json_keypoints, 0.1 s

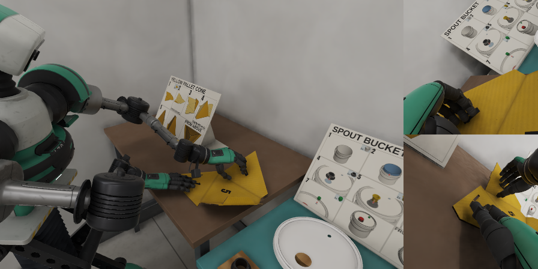R 360 148 783, 25 6 -97, 94 24 26, 30, tips 56 104 74, 27 144 96, 5 154 101, -18 145 97, -40 122 85. L 611 172 850, 45 17 -88, -89 -4 -46, 39, tips 14 -20 124, 21 -74 125, 4 -74 125, -12 -75 122, -28 -78 110. Base. Camera 483 -536 1392, 1 89 -46, 100 -4 -4
{"right": {"points": [330.1, 140.7, 899.4, 336.6, 142.5, 777.1, 383.2, 154.5, 789.8], "thumb": [55.5, 104.1, 74.2], "index": [26.5, 143.7, 96.3], "middle": [4.9, 154.2, 101.2], "ring": [-17.9, 145.1, 97.2], "little": [-39.6, 122.3, 85.0]}, "left": {"points": [556.7, 151.6, 955.2, 584.8, 170.6, 836.4, 637.1, 172.7, 863.8], "thumb": [14.4, -19.8, 123.9], "index": [20.6, -73.9, 125.3], "middle": [4.2, -73.9, 124.9], "ring": [-12.3, -75.0, 121.8], "little": [-27.7, -77.5, 109.6]}, "base": [0.0, 0.0, 0.000]}

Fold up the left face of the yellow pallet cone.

{"right": {"points": [333.0, 141.0, 896.7, 338.8, 143.5, 774.7, 381.9, 154.9, 785.6], "thumb": [55.7, 104.6, 74.4], "middle": [4.1, 146.7, 109.2], "ring": [-17.8, 144.1, 97.4], "little": [-39.7, 122.3, 84.9]}, "left": {"points": [555.6, 167.9, 950.9, 581.1, 187.3, 830.8, 638.3, 189.6, 860.7], "thumb": [10.5, -14.3, 124.1], "index": [20.5, -73.6, 125.4], "middle": [4.1, -74.0, 124.8], "ring": [-12.3, -74.9, 121.8], "little": [-27.6, -77.4, 109.6]}, "base": [0.0, -0.1, 0.000]}
